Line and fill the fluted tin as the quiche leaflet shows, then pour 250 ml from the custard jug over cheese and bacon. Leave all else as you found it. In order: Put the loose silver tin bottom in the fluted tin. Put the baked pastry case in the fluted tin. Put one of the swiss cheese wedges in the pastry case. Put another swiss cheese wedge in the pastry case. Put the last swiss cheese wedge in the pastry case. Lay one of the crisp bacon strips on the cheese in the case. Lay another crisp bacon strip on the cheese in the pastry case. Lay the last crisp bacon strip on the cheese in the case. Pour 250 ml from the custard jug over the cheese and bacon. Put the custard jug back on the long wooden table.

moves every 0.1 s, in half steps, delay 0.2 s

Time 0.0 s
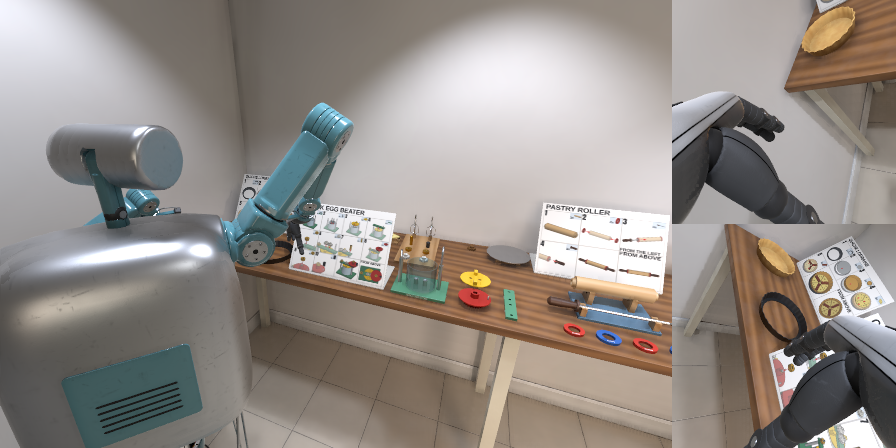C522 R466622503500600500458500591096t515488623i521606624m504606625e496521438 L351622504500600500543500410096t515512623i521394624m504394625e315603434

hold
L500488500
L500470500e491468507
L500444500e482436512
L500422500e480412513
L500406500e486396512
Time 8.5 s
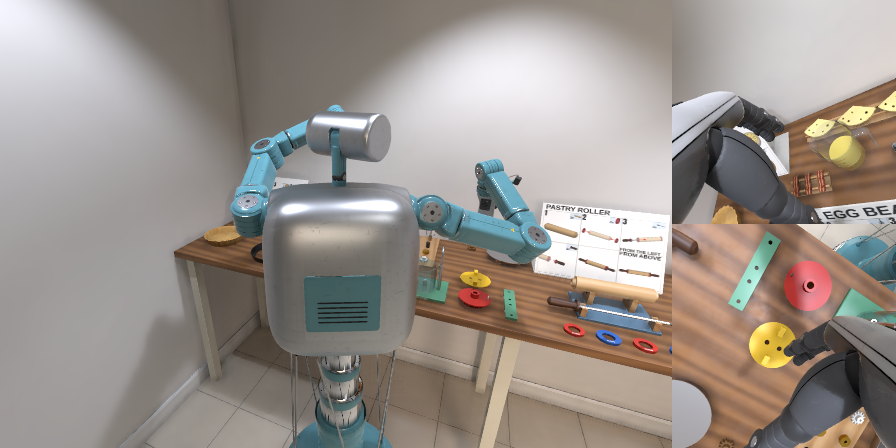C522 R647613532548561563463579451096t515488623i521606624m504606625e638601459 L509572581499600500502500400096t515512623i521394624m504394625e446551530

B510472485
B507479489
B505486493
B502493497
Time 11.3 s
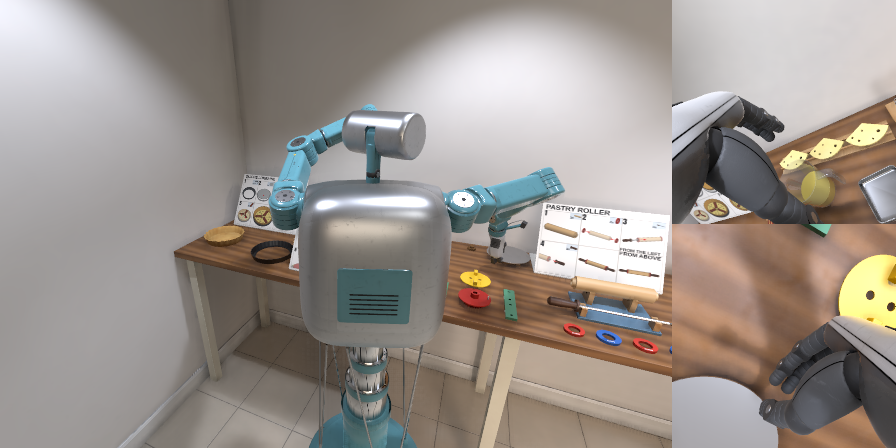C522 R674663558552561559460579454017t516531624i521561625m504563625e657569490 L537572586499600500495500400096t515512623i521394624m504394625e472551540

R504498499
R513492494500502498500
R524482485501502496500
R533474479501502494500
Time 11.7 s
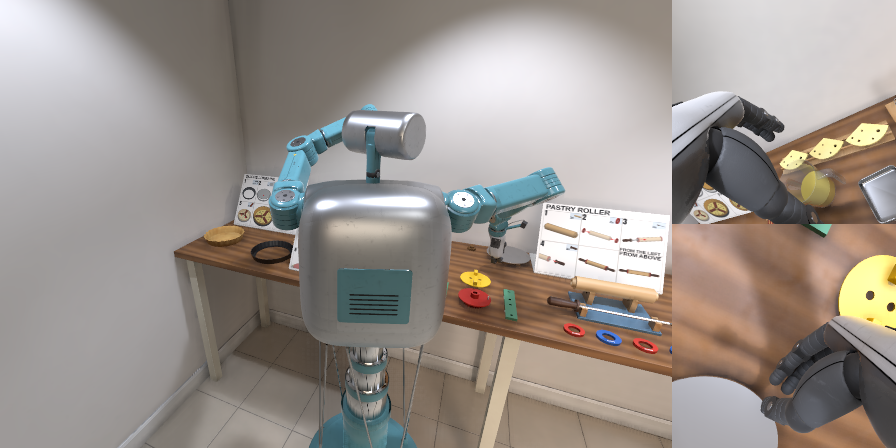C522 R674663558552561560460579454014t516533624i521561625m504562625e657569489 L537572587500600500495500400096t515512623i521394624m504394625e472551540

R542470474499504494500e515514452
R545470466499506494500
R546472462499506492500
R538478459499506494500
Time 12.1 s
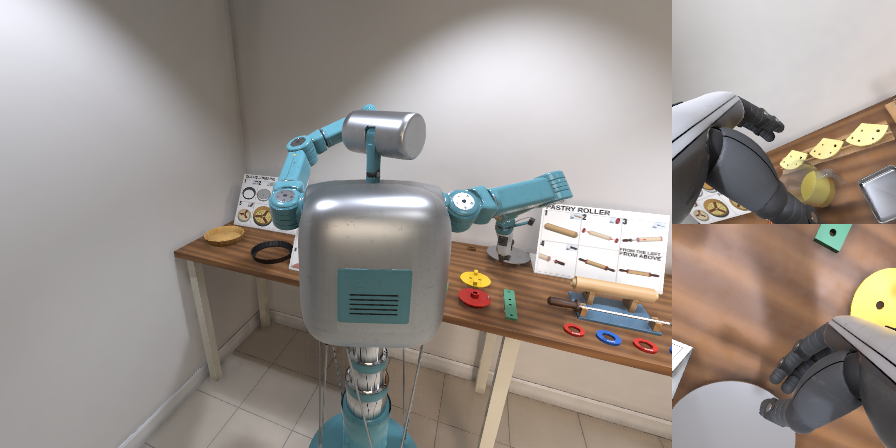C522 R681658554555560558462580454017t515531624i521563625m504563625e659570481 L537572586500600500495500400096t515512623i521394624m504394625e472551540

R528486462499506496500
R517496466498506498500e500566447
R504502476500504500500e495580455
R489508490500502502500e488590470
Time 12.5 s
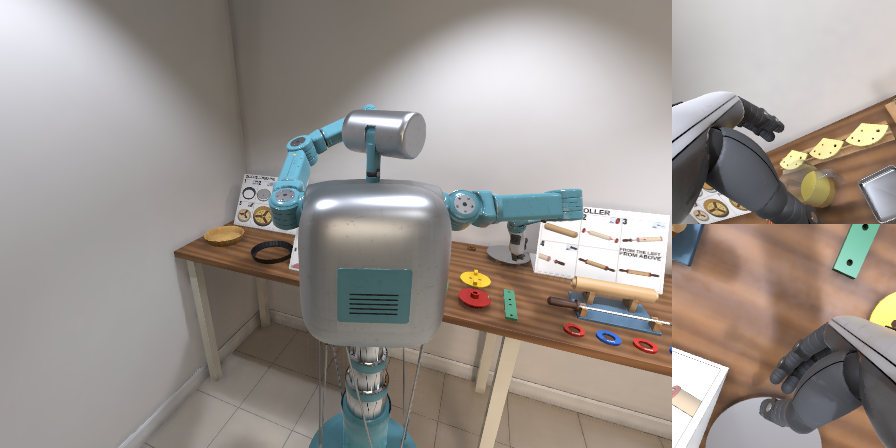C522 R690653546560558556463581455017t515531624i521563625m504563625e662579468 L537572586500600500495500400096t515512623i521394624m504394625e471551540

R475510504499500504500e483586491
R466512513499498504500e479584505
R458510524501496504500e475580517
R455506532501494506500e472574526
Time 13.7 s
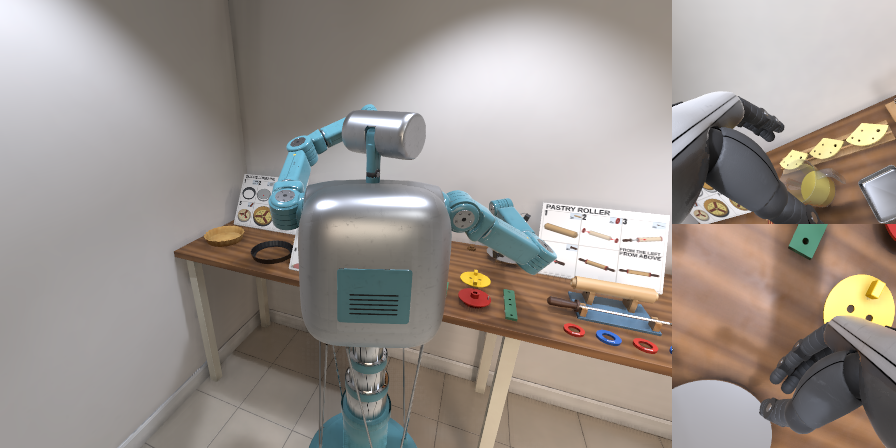C522 R673654554552562559459579454017t515531624i521563625m504563625e650618472 L537572586499600500495500400096t515512623i521394624m504394625e472551540

hold
R505516505
R510534512
R517556519
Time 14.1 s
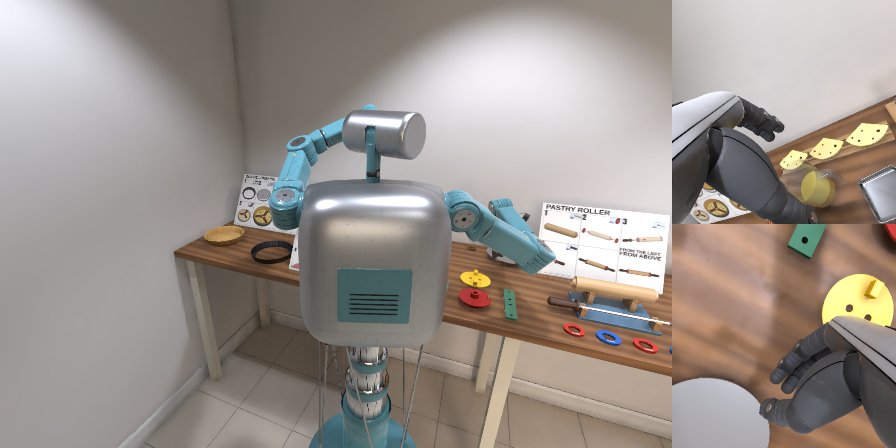C522 R672654554552562560460579453017t515531624i521563625m504563625e650618472 L537572586500600500495500400096t515512623i521394624m504394625e472551540

R523570526
R522566528
R523552526
R523530526
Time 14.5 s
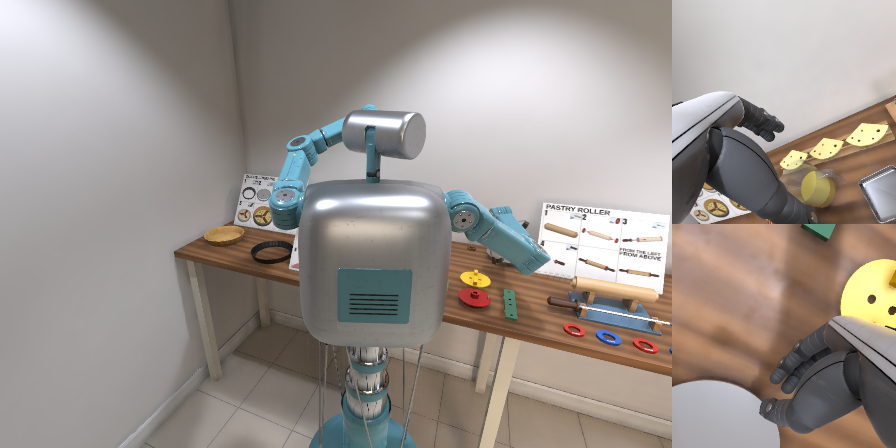C522 R675663557551562559460579453017t515531624i521563625m504563625e648621475 L537572586500600500495500400096t515512623i521394624m504394625e472551540

R521514523
R519502521
R516502516
R508500511
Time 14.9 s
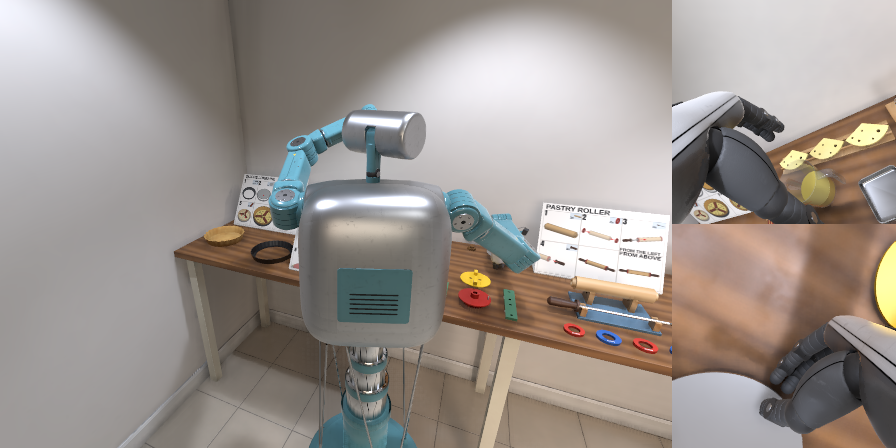C522 R680672564551562559460579453017t515531624i521563625m504563625e645622482 L537572586499600500495500400096t515512623i521394624m504394625e472551540

hold
hold
hold
R500502500500502500500t500505500i500496500m500495500
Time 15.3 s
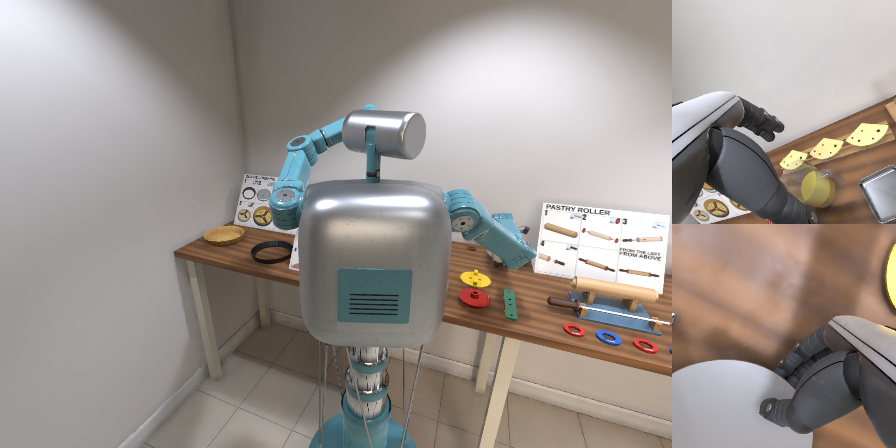C522 R682672566551562559460579453017t515531624i521563625m504563625e645621485 L537572586500600500495500400096t515512623i521394624m504394625e472551540

hold
Ri500495500m500495500
Rt500504500i500495500m500495500
Rt499504500i500495500m500495500
Ri500495500m500495500
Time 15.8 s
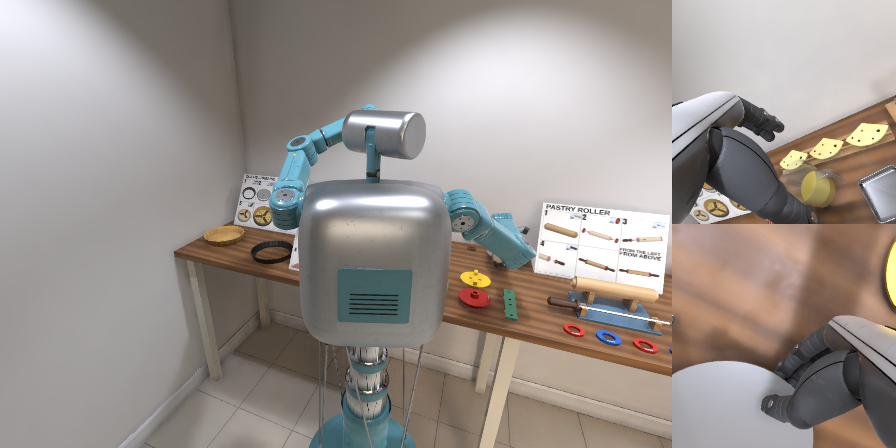C522 R682673566552562559459579454009t516535624i521559625m504559625e644622485 L537572587500600500495500400096t515512623i521394624m504394625e472551540

Rt500502499i500498499m500499499
Rt501509496i499494497m500498498
Rt502516494i499491496m500496497
Rt502518493i499490496m500495497
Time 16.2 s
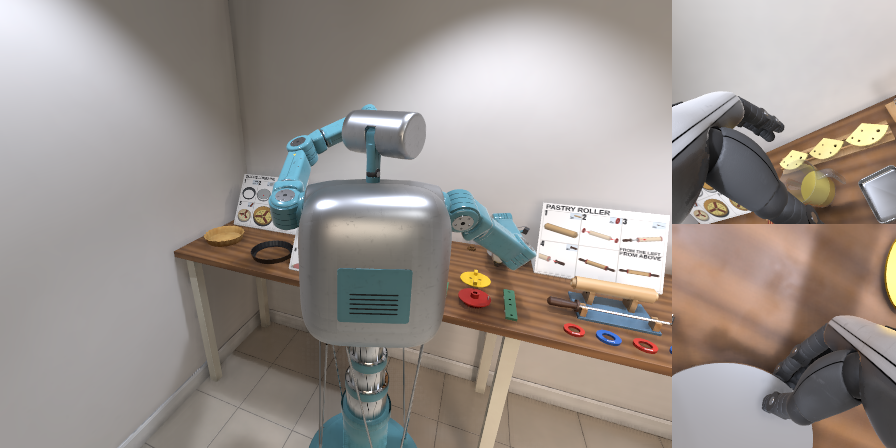C522 R682673566552562559459579454004t515536625i521556626m504555626e644622485 L537572586500600500495500400096t515512623i521394624m504394625e472551540

Rt502516494
Ri500490496m501494497
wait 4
R500490500505500497500
R496474499512500490500
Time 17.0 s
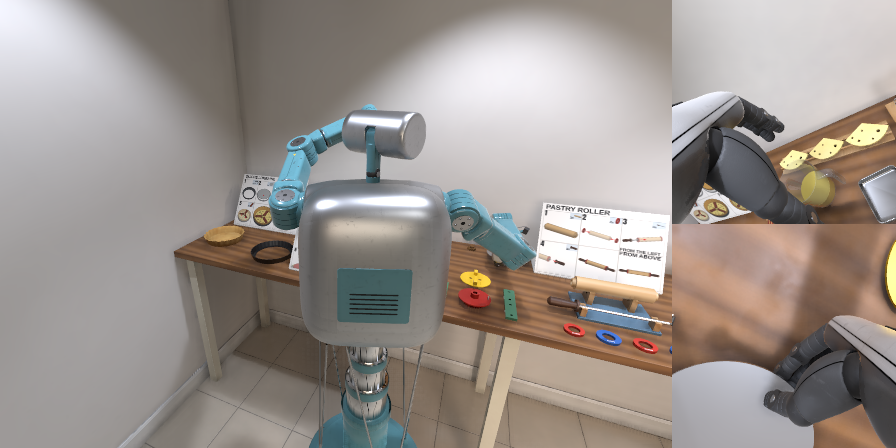C522 R682673566552561559459579454001t516539623i522555625m505555625e644622485 L537572586500600500495500400096t515512623i521394624m504394625e472551540

R490456499519500483500e508506459
R480442497523500479500e509506451
R468432495526500477500e510502447
R458428494528500478500e508500449
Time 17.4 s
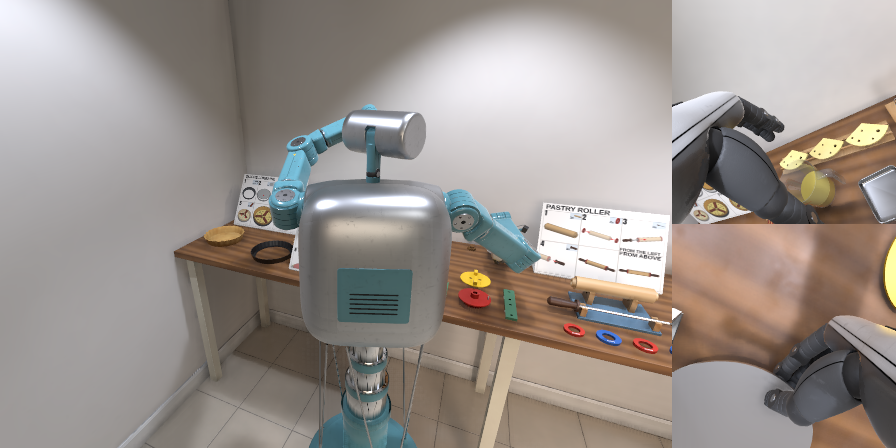C522 R681667566556553564465585460000t516540623i522554624m505555625e646622480 L538572587500600500495500400096t515512623i521394624m504394625e472551540

R461434492523500479500e504502460
R469452493518500485500
R482472497512500490500
R492488499
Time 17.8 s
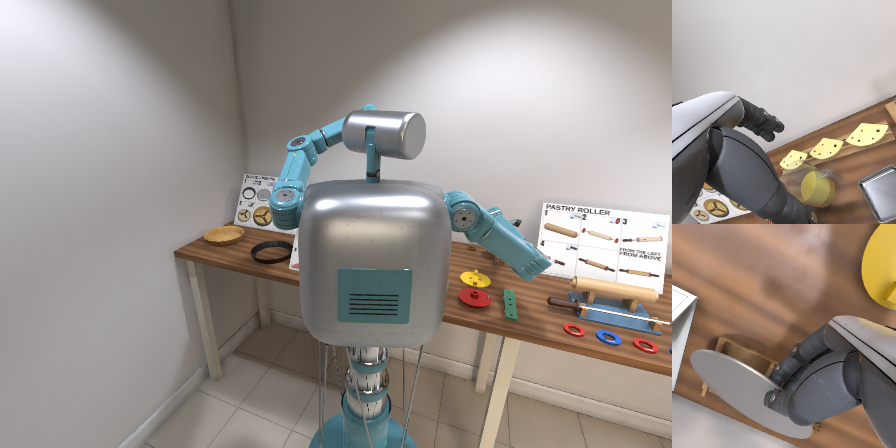C522 R675654565562533571478594476000t516540623i522553624m505554624e647623469 L537572586500600500495500400096t515512623i521394624m504394625e472551540

R498496500
hold
hold
R500486500m500497499 L500484500
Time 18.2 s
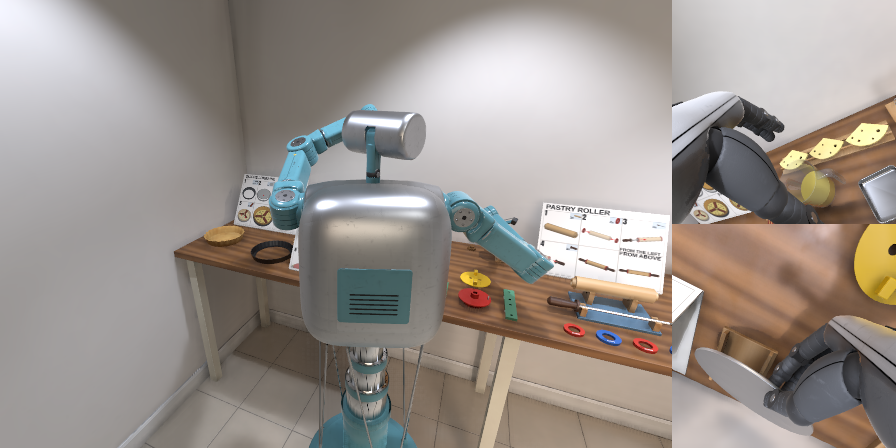C522 R672648564564524573484597482000t516539623i522553624m505553624e647623468 L537572587500600500495500400096t515512623i521394624m504394625e472551540

R500470500 L500466500
R500454500 L500446498
R500444500 L500438500
R502430500 L498446500
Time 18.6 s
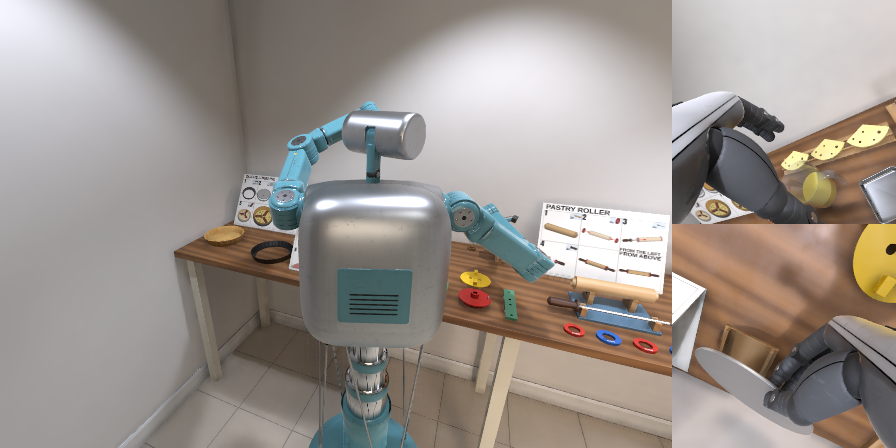C522 R672646565564524573484597482000t516539623i522553624m505553624e648622468 L537570587499600500495500400096t515512623i521394624m504394625e473549540

R500418500e515472518 L498464500
R500408500e515470522 L500482500
R500404500e516464527
R500402500e516458529
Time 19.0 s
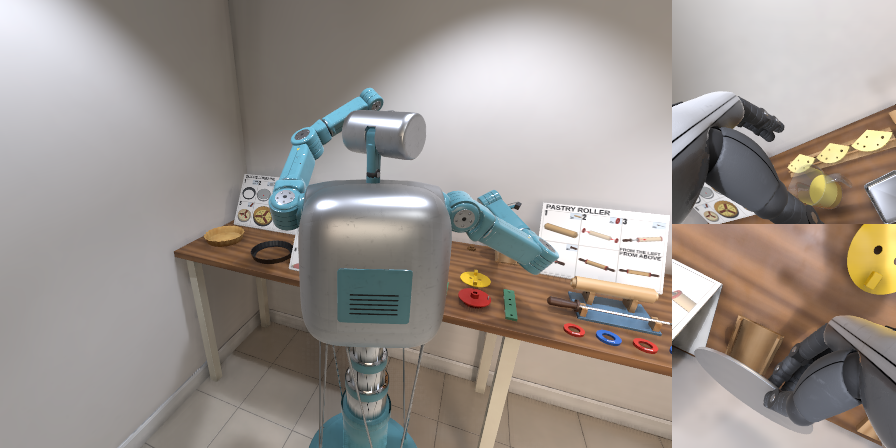C522 R672631564564524573484597482000t516539623i522553624m505554624e651616471 L537558586500600500495500400096t515512623i521394624m504394625e477543536

R500402500e514456530
R500400500e513450532
R500402502e519434525
R500410502e520426515
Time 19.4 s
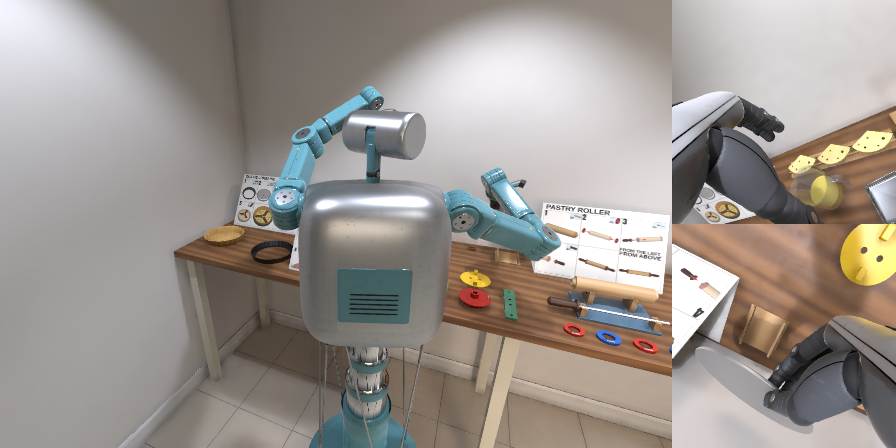C522 R672610564564524573484597482000t516539623i522553624m505554624e655607477 L538557586499600500495500400096t515512623i521394624m504394625e477543536

R502420500e512442516
R500432500e503464521
R500444500e501470518
R500460500e502474510
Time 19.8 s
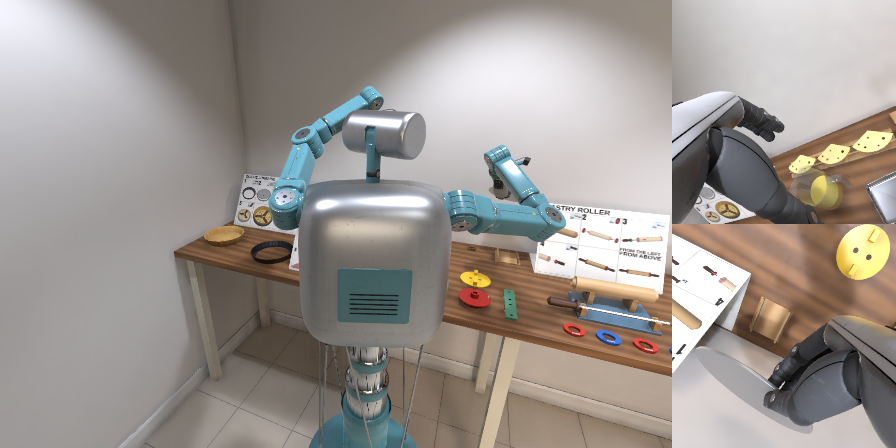C522 R672591564564524573484597482000t516539623i522553624m505554624e658594482 L537557587499600500495500400096t515512623i521394624m504394625e477543536

R500470500t502516494i499493498e501482508
R500484500
hold
hold
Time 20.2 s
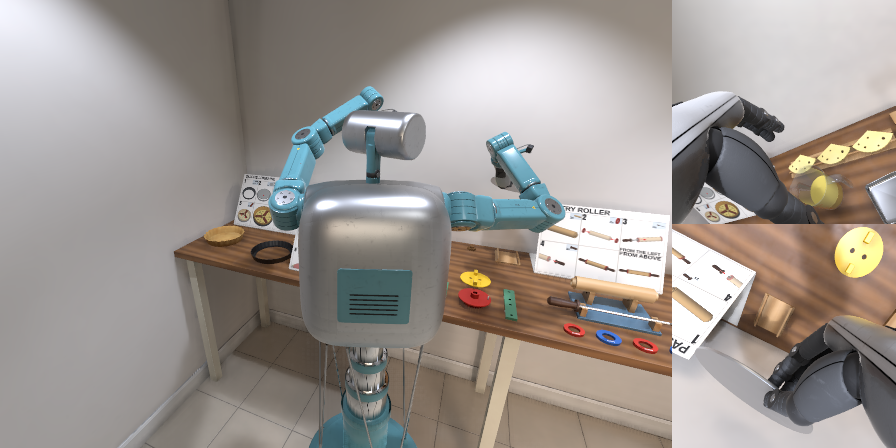C522 R671581564564524573484597482000t516539623i522553624m505554624e658589485 L537557587499600500495500400096t515512623i521394624m504394625e477543536

hold
hold
B500504500
B500510500
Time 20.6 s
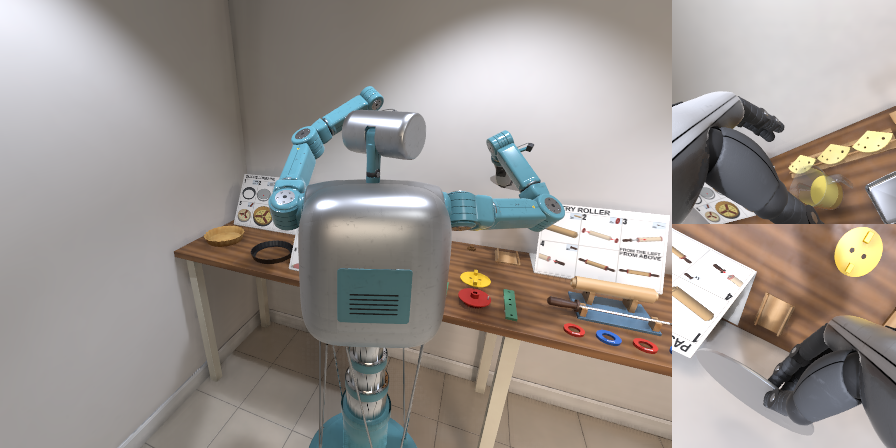C522 R672581564564524573484597482000t516540624i521553625m505554624e658589485 L537557587499600500495500400096t515512623i521394624m504394625e477543536

L496500499 B499517500
B499524500
B499531500
B499537500
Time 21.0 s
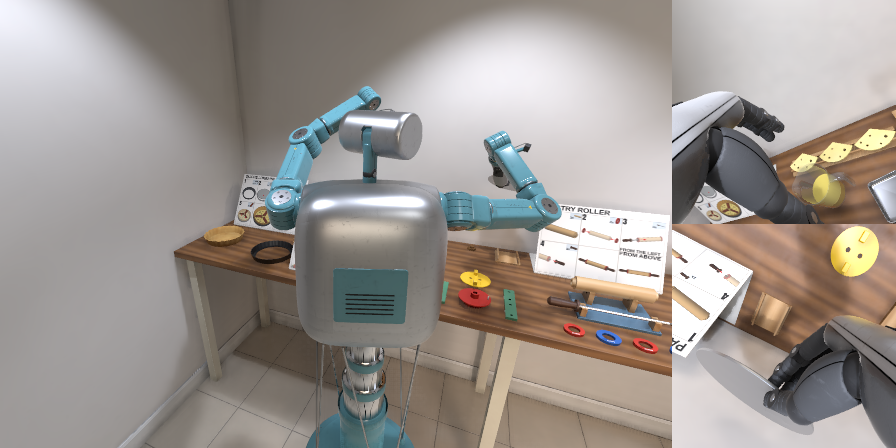C522 R668581565564524573484597482000t516540624i521553625m505554624e654589485 L534557587499600500495500400096t515512623i521394624m504394625e473543536

B499542500
B499548501
B499553501
B499557500
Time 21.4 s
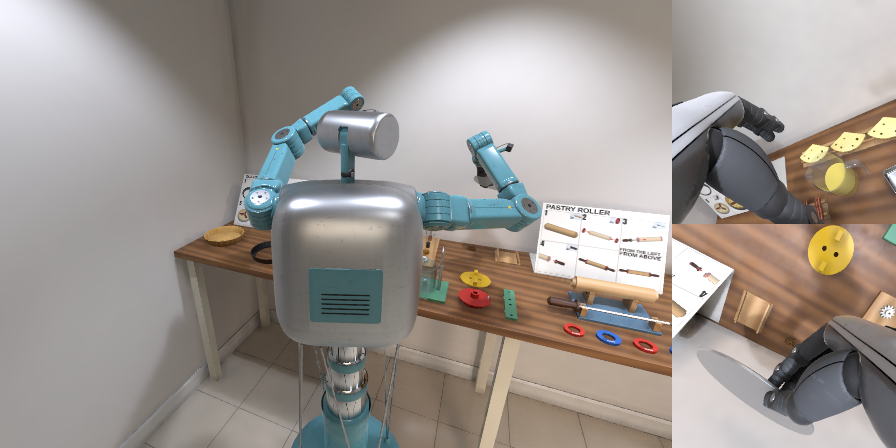C522 R652581565564524573484597482000t516540624i521553625m505554624e638589486 L518557587499600500495500400096t515512623i521394624m504394625e457543537

B499561500
B498564500
B498566500
B498568500
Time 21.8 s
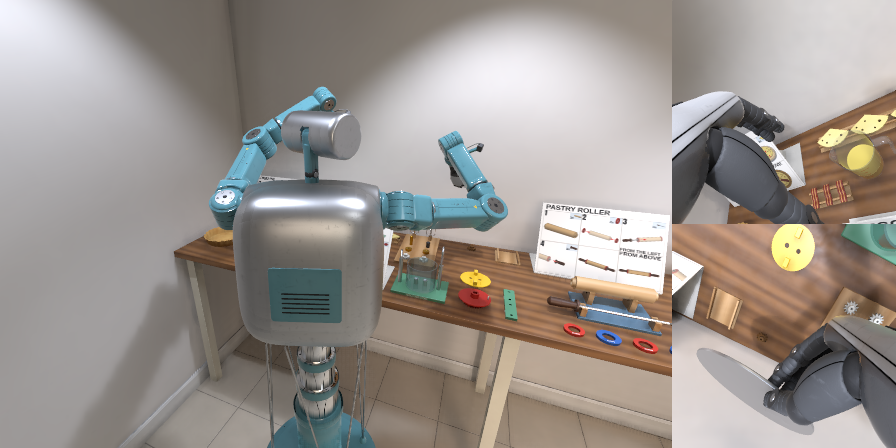C522 R626581566564524573484597482000t516540624i521553625m505554624e613589487 L492557588499600500495500400096t515512623i521394624m504394625e432543537

B499570500
B499571501
B498571501
B498570500
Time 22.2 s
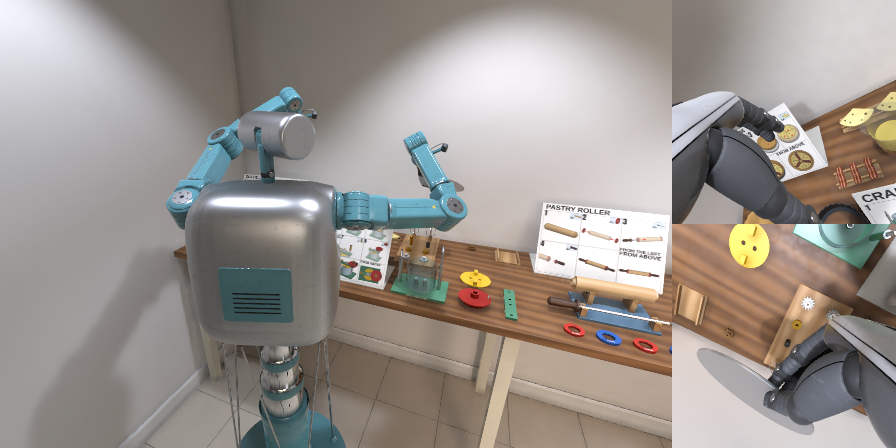C522 R596581567564524573484597482000t516540624i521553625m505554624e582589488 L462557588499600500495500400096t515512623i521394624m504394625e401543538

B498568500
B499566500
B499563500
B499560500
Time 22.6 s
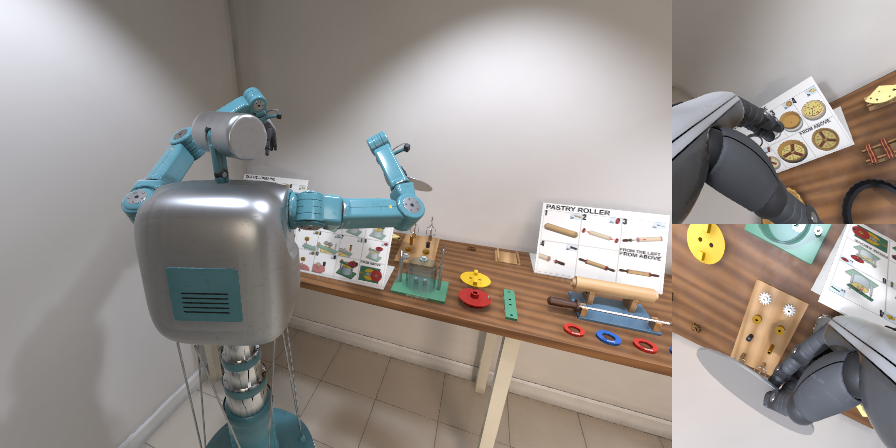C522 R564580568564524573484597482000t516540624i521553625m505554624e551589489 L430557589500600500495500400096t515512623i521394624m504394625e370543539

B498556501
B498551501
B499546500
Rt502516493i499492496m500497499 B499541500
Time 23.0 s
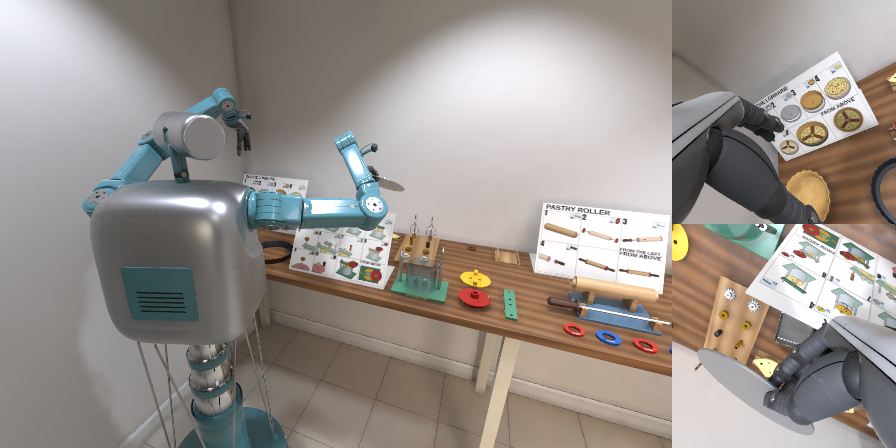C522 R537581569564524573484597482000t516540624i521553625m505554624e524589490 L403557590500600500495500400096t515512623i521394624m504394625e343543540

B499535500
B500528500
B500521500
B500515500
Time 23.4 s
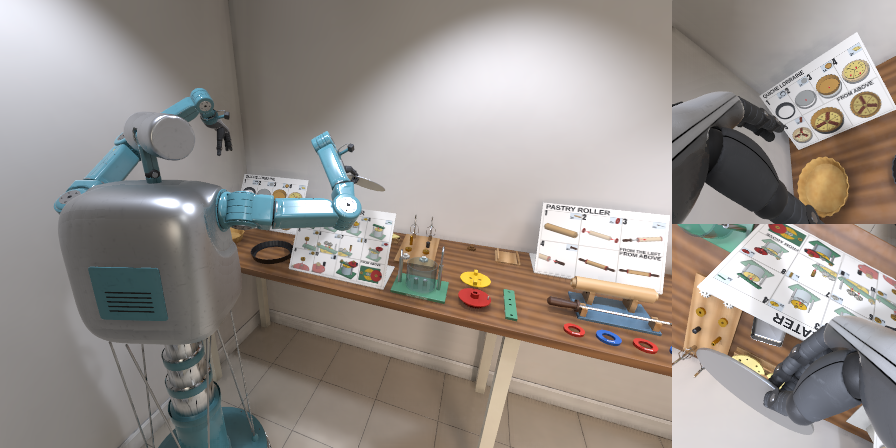C522 R518580569564524573484597482000t516540623i521553624m505554624e505589490 L384557591500600500495500400096t515512623i521394624m504394625e324543540

B500508500
hold
hold
hold
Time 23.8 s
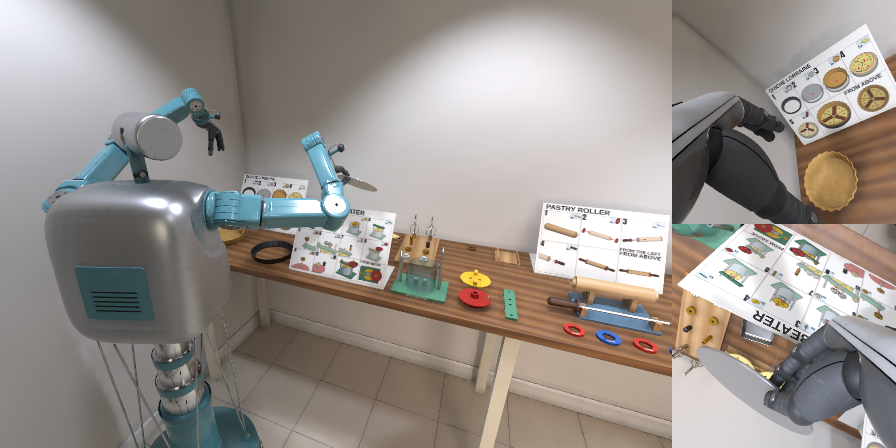C522 R511580570564524573484597482000t516540623i521553624m505554624e498589490 L377557591500600500495500400096t515512623i521394624m504394625e317543540

hold
hold
R489492490500498500500e506486487
R479486479e510476475
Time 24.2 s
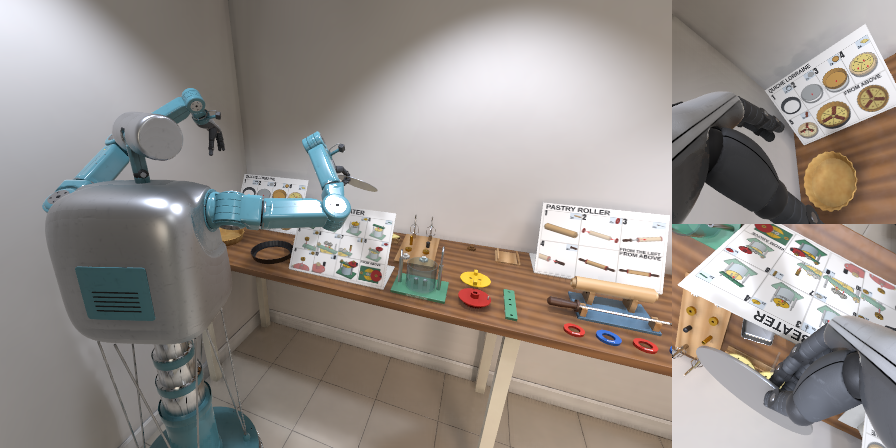C522 R512581570564524573484597482000t516540623i521553624m505554624e498589490 L377557591499600500495500400096t515512623i521394624m504394625e317543540

R467480467502496498500e511472467
R455476461502494498500e508470471
R437476460500492500500e507474479
R423478462500490500500e503476492
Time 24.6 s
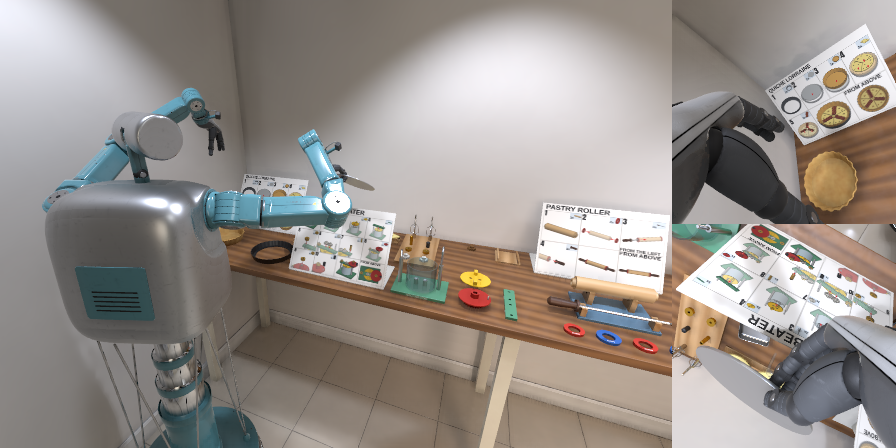C522 R507578566563523574485597482000t516540623i521553624m505554624e500584486 L377557591499600500495500400096t515512623i521394624m504394625e317543540

R410486468500490500500e498480512
R402494477500492500500e496480528
R399504487500492500500e492472537
R398512493500490500500e488464541
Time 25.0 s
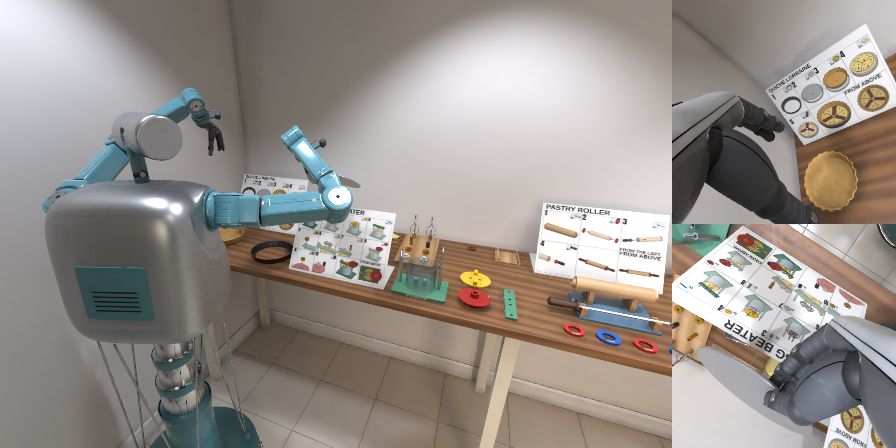C522 R491574558558523578486597482000t516540623i521553624m505554624e500579485 L377557591499600500495500400096t515512623i521394624m504394625e317543540

R397522501500490500500e484466550
R398530505502492500500e477470561
R401540512502492500500e472472565 Le500500498
R407548517500492500500e464470563
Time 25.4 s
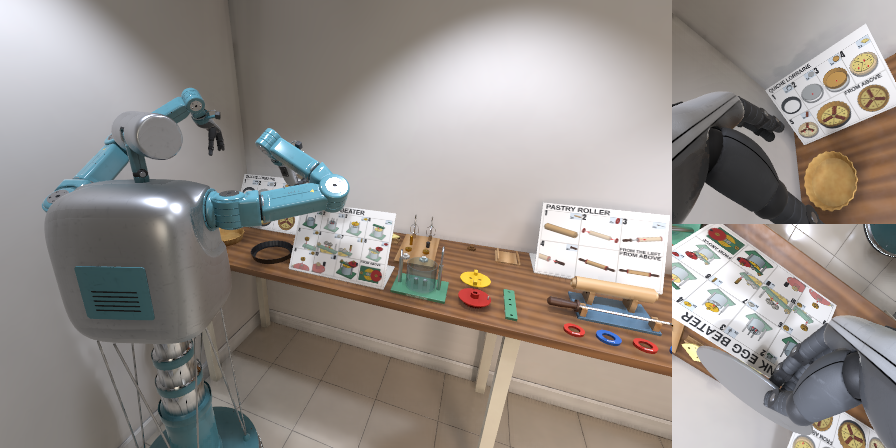C522 R470576556553522582488597481000t516540623i521553624m505554624e498573493 L377557591499600500495500400096t515512623i521394624m504394625e317543540

R412556519500492500500e465470560
R418560522500492500500e457466558
R424568523500492500500e455470556
R429574526e455476556
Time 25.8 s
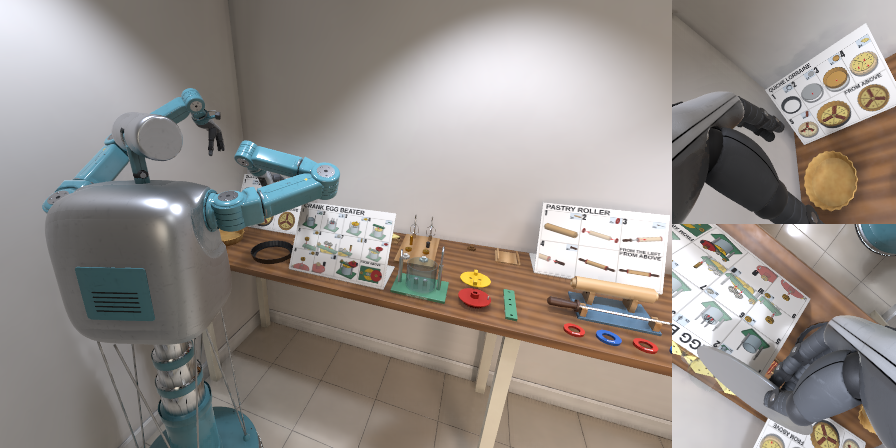C522 R449587559549522584489598481000t516540623i521554624m505554624e491567507 L377557591499600500496500400096t515512623i521394624m504394625e317543540

R437580527500494502500e453500556
R443584530500492500500e455522556
R449588531500492500500
R455590530
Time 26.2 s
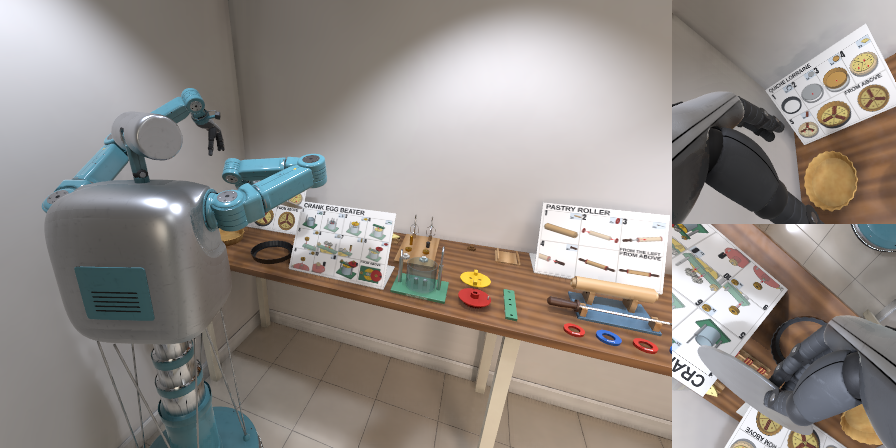C522 R436600564546521586490598481000t516540623i521554624m505554624e480563520 L377557591499600500495500400096t515512623i521394624m504394625e317542540

R461594531500494500500
R467594533502494500500
R473590530502494502500
R480584527
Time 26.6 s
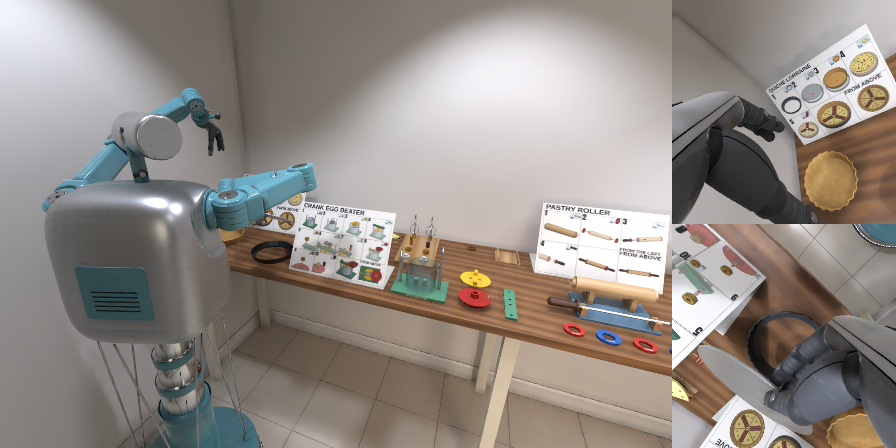C522 R424622571542521588492598481000t516540623i521554624m505554624e470572530 L377557591499600500495500400096t515512623i521394624m504394625e317542540

R484574524500496500500
R487560520t501516493i499493497
R490544515500496500500
R493532509
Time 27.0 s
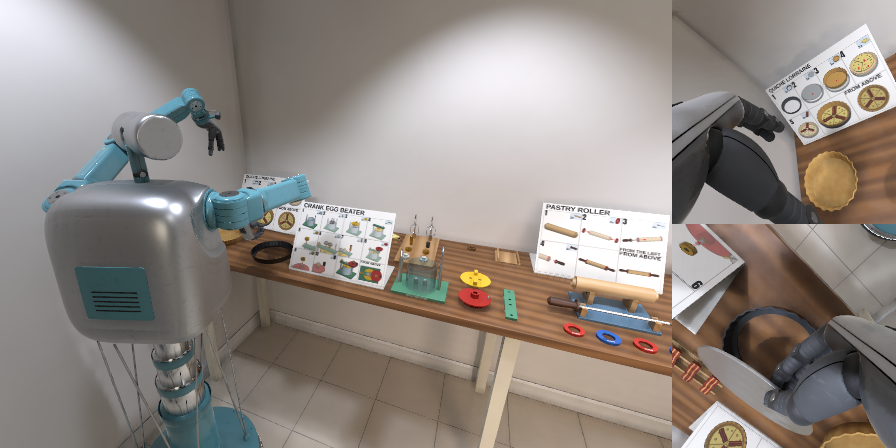C522 R419640577540521589492598481000t516540623i521554624m505554625e464583534 L377557591499600500495500400096t515512623i521394624m504394625e317542540

R497516506
R498506502
hold
hold
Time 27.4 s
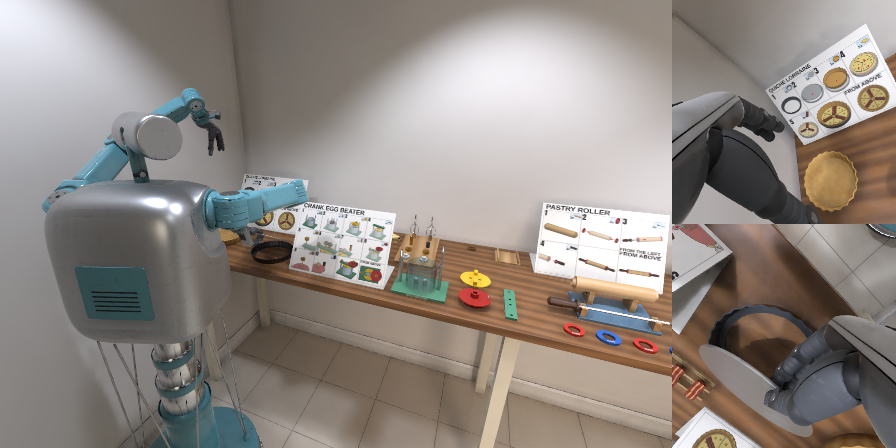C522 R417647579539521590492598481000t516540623i520554624m505554625e462587535 L377557591499600500495500400096t515512623i521394624m504394625e317542540

R505518505499498496500
R509536509497498493500
R508544511499500494500
R505542509498500498500
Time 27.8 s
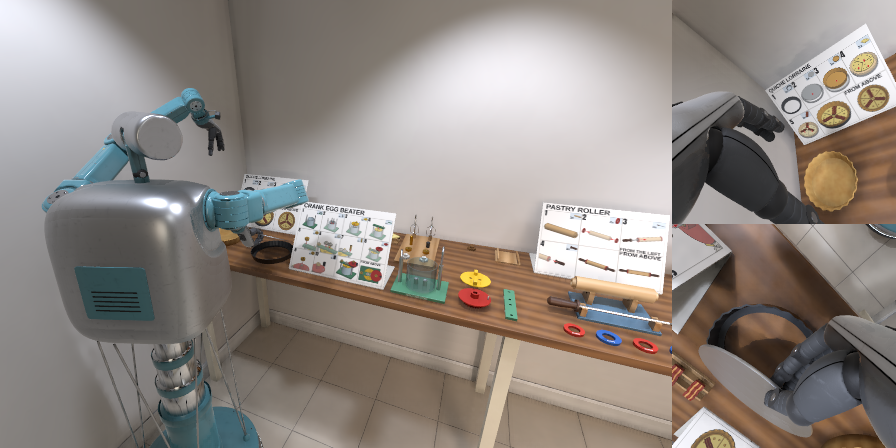C522 R417648580538521590493598480000t516541623i520554624m505554625e462588535 L377557591500600500495500400096t515512623i521394624m504394625e317542540

R503534505490500502500
R500526500480500509500
R501520496474500512500
R499516494469500516500
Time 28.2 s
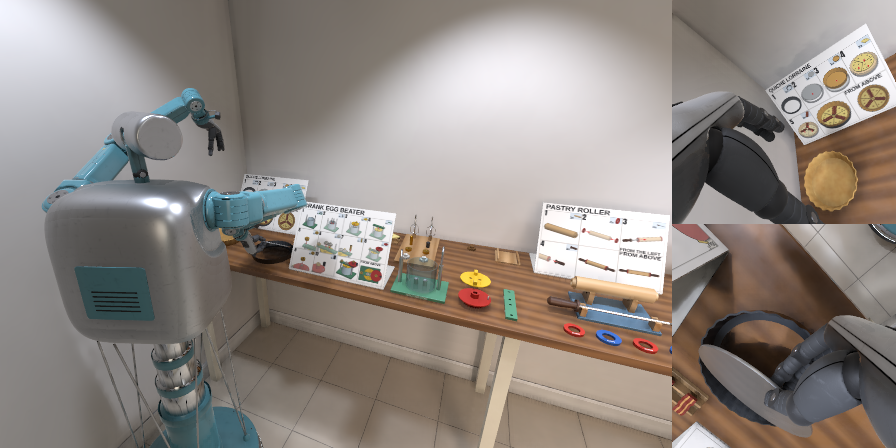C522 R419657582538524589495597476000t516541623i520554624m505554625e461592535 L377557591499600500495500400096t515512623i521394624m504394625e317542540

R499512496467502517500
R497514495467502517500t501514495i500491497m500496498
R499516496467502517500
R499516496469502518500
